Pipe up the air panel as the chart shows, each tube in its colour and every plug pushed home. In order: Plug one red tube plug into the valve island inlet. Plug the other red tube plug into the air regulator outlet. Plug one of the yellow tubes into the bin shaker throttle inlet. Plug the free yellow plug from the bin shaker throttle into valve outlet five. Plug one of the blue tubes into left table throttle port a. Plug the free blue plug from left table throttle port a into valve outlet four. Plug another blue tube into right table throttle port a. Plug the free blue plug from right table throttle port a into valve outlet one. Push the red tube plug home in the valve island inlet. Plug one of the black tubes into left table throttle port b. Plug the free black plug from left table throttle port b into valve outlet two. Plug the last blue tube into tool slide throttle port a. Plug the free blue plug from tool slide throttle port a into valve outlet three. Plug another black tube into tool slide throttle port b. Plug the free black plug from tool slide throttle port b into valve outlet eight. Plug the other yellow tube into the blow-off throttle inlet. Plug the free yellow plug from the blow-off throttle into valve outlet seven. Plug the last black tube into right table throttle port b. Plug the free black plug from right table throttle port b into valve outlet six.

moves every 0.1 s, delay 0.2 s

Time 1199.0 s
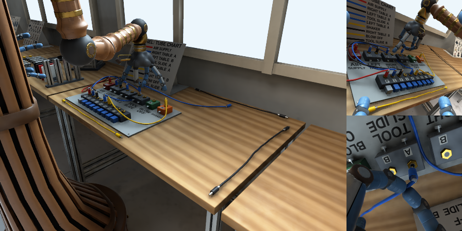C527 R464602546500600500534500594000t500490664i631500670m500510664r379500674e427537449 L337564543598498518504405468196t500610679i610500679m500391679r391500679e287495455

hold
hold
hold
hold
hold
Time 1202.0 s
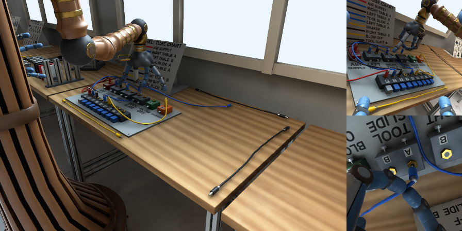C527 R464602546500600500534500594000t500490664i631500670m500510664r379500674e427537449 L337564543598498518504405468196t500610679i610500679m500391679r391500679e287495455

hold
hold
hold
hold
hold
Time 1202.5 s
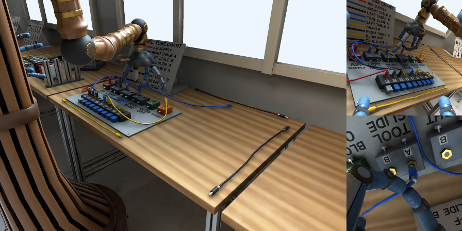C527 R464602546500600500534500594000t500490664i631500670m500510664r379500674e427537449 L337564543598498518504405468196t500610679i610500679m500391679r391500679e287495455

hold
hold
R500499499
hold
R500500499
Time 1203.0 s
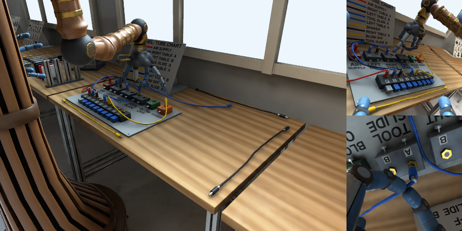C527 R464602546500600500534500594000t500490664i631500670m500510664r379500674e427537449 L337564543598498518504405468196t500610679i610500679m500391679r391500679e287495455

hold
R499500500
R499500500
hold
hold
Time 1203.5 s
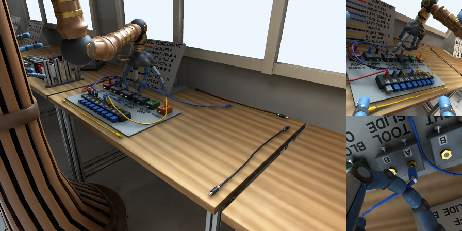C527 R463602546500600500534500594000t500490664i631500670m500510664r379500674e427537449 L337564543598498518504405468196t500610679i610500679m500391679r391500679e287495455

hold
hold
hold
hold
hold
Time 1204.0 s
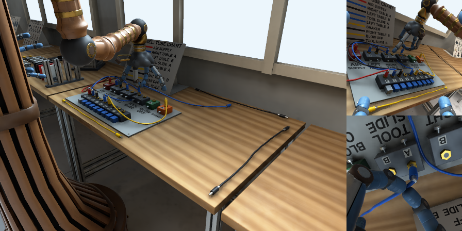C527 R463602546500600500534500594000t500490664i631500670m500510664r379500674e427537449 L337564543598498518504405468196t500610679i610500679m500391679r391500679e287495455

hold
hold
hold
hold
hold
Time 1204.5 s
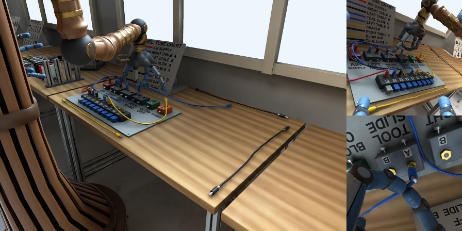C527 R463602546500600500534500594000t500490664i631500670m500510664r379500674e427537449 L337564543598498518504405468196t500610679i610500679m500391679r391500679e287495455

hold
hold
hold
hold
hold
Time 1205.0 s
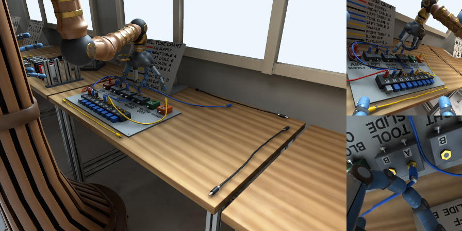C527 R463602546500600500534500594000t500490664i631500670m500510664r379500674e427537449 L337564543598498518504405468196t500610679i610500679m500391679r391500679e287495455

hold
hold
hold
hold
hold
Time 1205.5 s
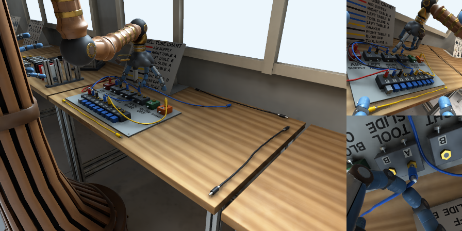C527 R463602546500600500534500594000t500490664i631500670m500510664r379500674e427537449 L337564543598498518504405468196t500610679i610500679m500391679r391500679e287495455

hold
R500501499
hold
R500502500
R500502500
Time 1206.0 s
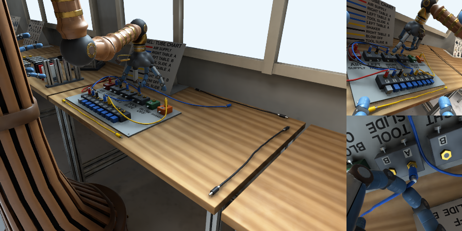C527 R463602546500600500534500594000t500490664i631500670m500510664r379500674e427537449 L337564543598498518504405468196t500610679i610500679m500391679r391500679e287495455

R500502500
R500502500
R500502500
hold
hold
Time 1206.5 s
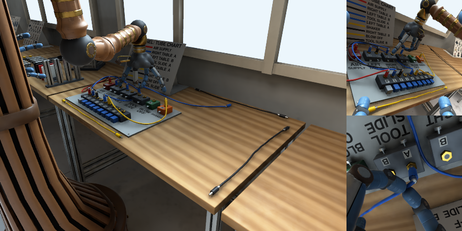C527 R463603546500600500534500594000t500490664i631500670m500510664r379500674e427537449 L337564543598498518504405468196t500610679i610500679m500391679r391500679e287495455

hold
hold
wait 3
R501501499
Rt500508494m500489492r499500500
R500502499t500510493i501500499m500486489r501500501
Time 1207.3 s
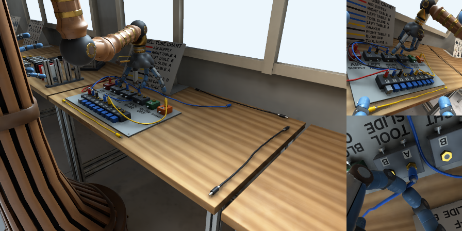C527 R463603546500600500534500594000t500490664i631500670m500510664r379500674e427537449 L337564543598498518504405468196t500610679i610500679m500391679r391500679e287495455

R500502500i499500500r503500502
R500503500t500509493m500486489r505500502
R500503500i501500499
R499504499r503500501
R499504499i505500497
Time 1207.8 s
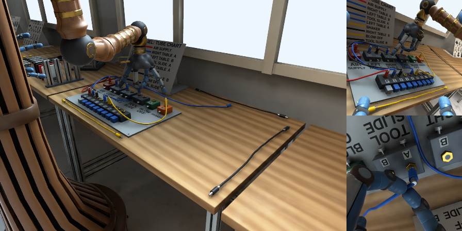C527 R463605546500600500534500594000t500492664i626500673m500509664r381500676e427537449 L337564543598498518504405468196t500610679i610500679m500391679r391500679e287495455

R499504500
R500504500
R500504500
R499504500
R499504500
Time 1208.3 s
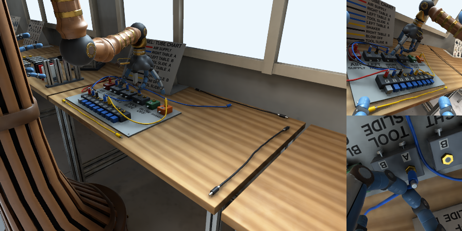C527 R462606546500600500534500594000t500492663i628500672m500509663r384500677e427537449 L337564543598498518504405468196t500610679i610500679m500391679r391500679e287495455

R499504500
R499504500
hold
hold
R500502499
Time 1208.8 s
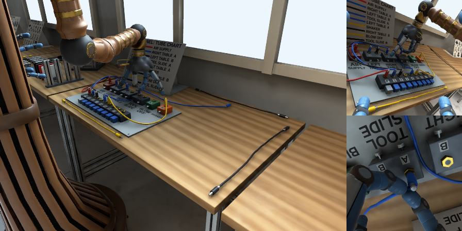C527 R462608547500600500534500594000t500492663i629500671m500508663r384500677e427537449 L337564543598498518504405468196t500610679i610500679m500391679r391500679e287495455

hold
hold
hold
hold
R501500500t500507495m500489492
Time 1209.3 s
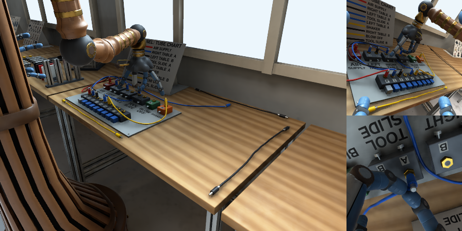C527 R462608547500600500534500594000t500492663i629500671m500508663r384500677e427537449 L337564543598498518504405468196t500610679i610500679m500391679r391500679e287495455

R501499500t500506496m500490494
R501498499t500505496m500491494
R501498499m500492495
Rt500505497
Rm500493495
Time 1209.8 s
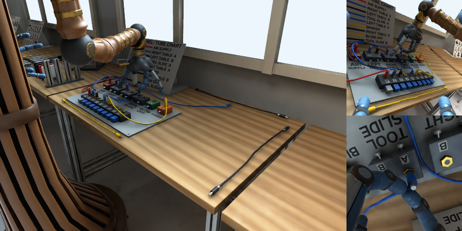C527 R462607547500600500534500594000t500492663i629500671m500508663r384500677e427537449 L337564543598498518504405468196t500610679i610500679m500391679r391500679e287495455

Rt500504497
hold
Ri501500499m500493495r499500500
Rt500501497i505500496m500497496r492500496
R500500499t500496499i510500493m500503499r480500489
Rt500493499i512500491m500507499r476500485
Rt500494500i518500485m500506500r478500484
Ri513500489m500505500
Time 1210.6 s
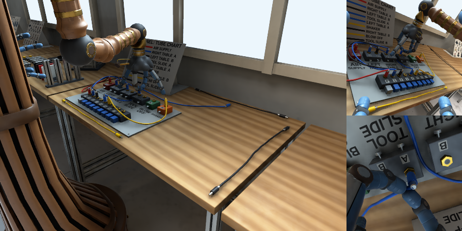C527 R462607547500600500534500594001t500490663i629500671m500510663r376500673e427537449 L337564543598498518504405468196t500610679i610500679m500391679r391500679e287495455

hold
R500498499i503500497m500501500
R501497499i505500496
R501497500
R500495500i503500497
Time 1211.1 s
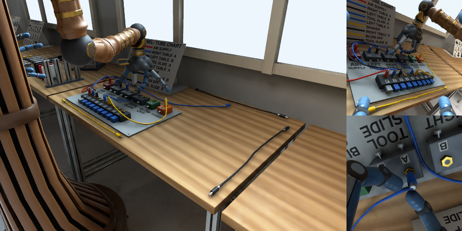C527 R462607546500600500534500594013t500484663i643500661m500516663r355500658e427537449 L337564543598498518504405468196t500610679i610500679m500391679r391500679e287495455

R500492500i504500496
R500490499
R500490499i503500497
R501492499
Ri503500497
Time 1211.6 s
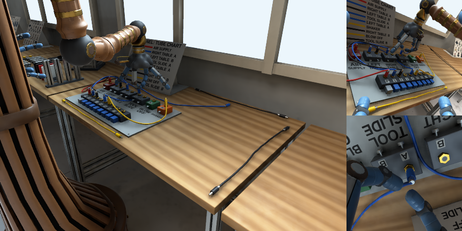C527 R462603547500600500534500594013t500484663i642500661m500516663r354500657e427537449 L337564543598498518504405468196t500610679i610500679m500391679r391500679e287495455

Ri503500497
Ri503500497
hold
Rt500503500i506500495m500497500
R499500500t500505500m500495500
R497500500t500505500
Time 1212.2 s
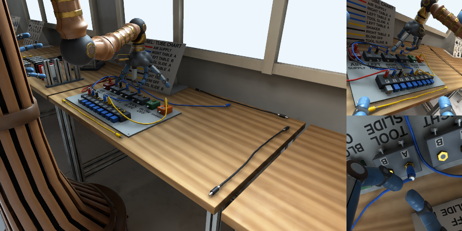C527 R462601546500600500534500594013t500484663i639500663m500516663r354500657e427537449 L337564543598498518504405468196t500610679i610500679m500391679r391500679e287495455

R496500501t500505500m500495500
R495499501t500505500m500495500
R494499501t500505500m500495500
R495500501t500501499m500498499
R496500501t500503497i497500502m500495496r503500503
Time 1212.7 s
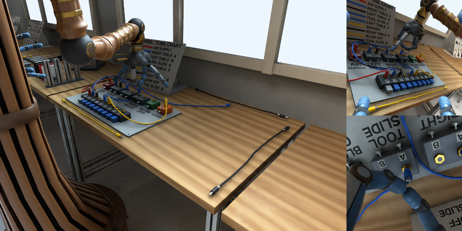C527 R460601547500600500534500594000t500491663i646500658m500509663r354500657e426537449 L337564543598498518504405468196t500610679i610500679m500391679r391500679e287495455

Rt500504496i493500506m500494495r506500505
R499500499t500504497i492500507m500494496r508500506
R500500499t500504498i492500506r508500506
Ri492500506r508500506
Rr507500505
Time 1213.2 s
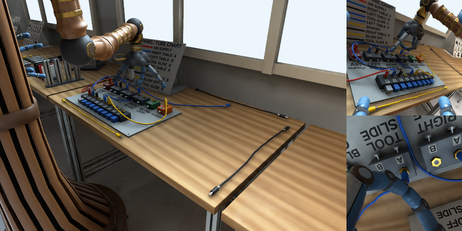C527 R458601548500600500534500594000t500493662i640500663m500508662r361500662e426537449 L337564543598498518504405468196t500610679i610500679m500391679r391500679e287495455

Ri492500505r508500505
R500501500r508500505
R500502500i494500504r507500504
R500502499i495500503r505500503
R501503499i495500502r505500503
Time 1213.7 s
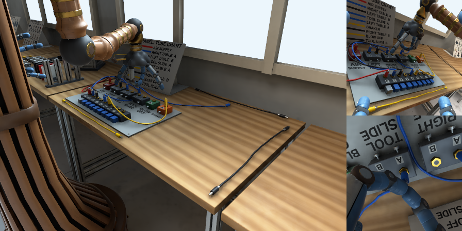C527 R458602548500600500534500594000t500493663i628500671m500508663r372500670e426537449 L337564543598498518504405468196t500610679i610500679m500391679r391500679e287495455

R501504499i498500501r504500503
R501504500i497500501r504500503
R500504500i498500501
R500505500
R500507499
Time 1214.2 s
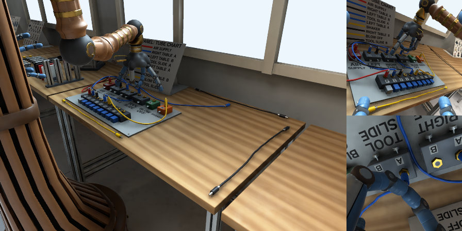C527 R458603548500600500534500594000t500493662i623500674m500508662r378500674e426537449 L337564543598498518504405468196t500610679i610500679m500391679r391500679e287495455

R501508499
R501508499
R500508500
R500507500
R500506499
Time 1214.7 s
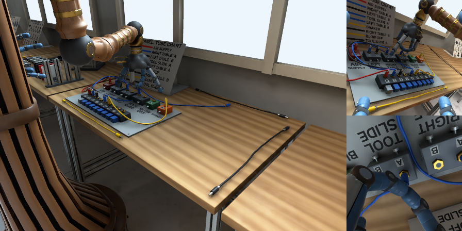C527 R458605548500600500534500594000t500494661i622500674m500507661r379500675e426537449 L337564543598498518504405468196t500610679i610500679m500391679r391500679e287495455

R500507499
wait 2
R500504499
R500501499
R500497500
R500492500
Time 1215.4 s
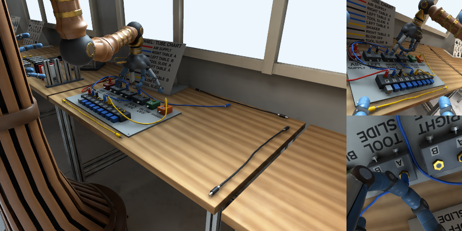C527 R458605548500600500534500594000t500494661i622500674m500507661r379500675e427537449 L337564543598498518504405468196t500610679i610500679m500391679r391500679e287495455

R500489500
R500489499
R500492499
R501494499
hold
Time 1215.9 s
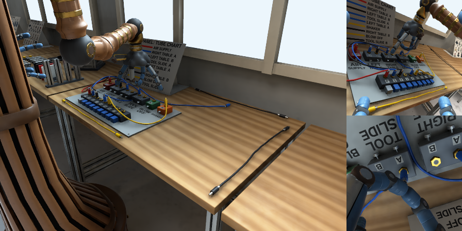C527 R458601548500600500534500594000t500494662i622500674m500507662r379500675e426537449 L337564543598498518504405468196t500610679i610500679m500391679r391500679e287495455

hold
hold
R502493498t500501498i502500499m500497497r498500498
R505486495t500496499i511500493m500502499r488500493
R509481493499499500500t500491500i516500490m500508500r482500488
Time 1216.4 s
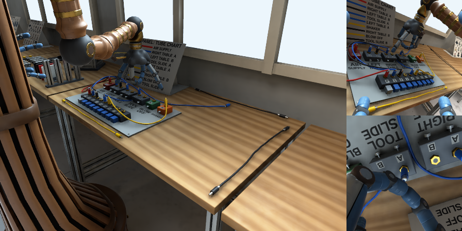C527 R458600548500600500534500594000t500494662i622500674m500507662r379500675e426537450 L337564543598498518504405468196t500610679i610500679m500391679r391500679e287495455

R512479492t500490501i516500489m500510501r480500487
R514482492500499500500i513500490r485500489
R517488491500499500500i510500492r491500492
R521494490
R525498489500499500500
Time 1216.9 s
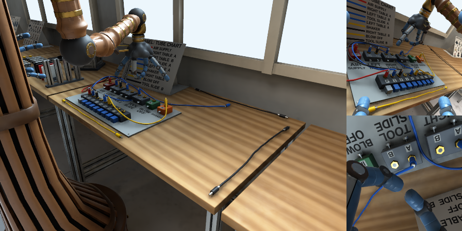C527 R463590544500600500532500595013t500484663i639500663m500516662r358500661e427537449 L337564543598498518504405468196t500610679i610500679m500391679r391500679e287495455

R529500487500499500500i502500499r495500496
R533501486500498500500r495500496
R538502485
R541502485500499500500
R543502486499499499500
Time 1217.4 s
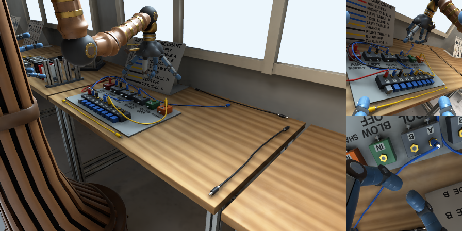C527 R478589538499600500530500596015t500483663i647500657m500517663r357500660e427537450 L337564543598498518504405468196t500610679i610500679m500391679r391500679e287495455

R545501487499499499500
R545501488500499499500
R545502489500499499500
R543502492500499498500
R540502494500499498500
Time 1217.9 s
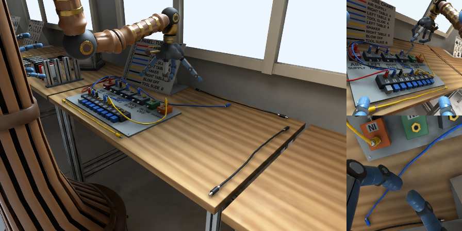C527 R501590530498600500527501596015t500483663i646500658m500517663r354500658e424535464 L337564543598498519504405468196t500610679i610500679m500391679r391500679e287495455

R537503496500499498500
R535505498500499498500
R536506500500499498500e517488527
R537506501
R538508501500499498500
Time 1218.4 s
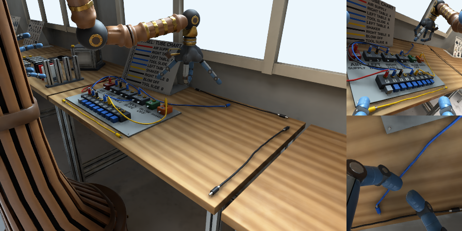C527 R523592527498600500525501597015t500483663i646500658m500517663r354500658e431529481 L337564544598498519504405468196t500610679i610500679m500391679r391500679e287495455

R539510501
R538510502500499499500
R536511502
R533512501500499498500
R530513501
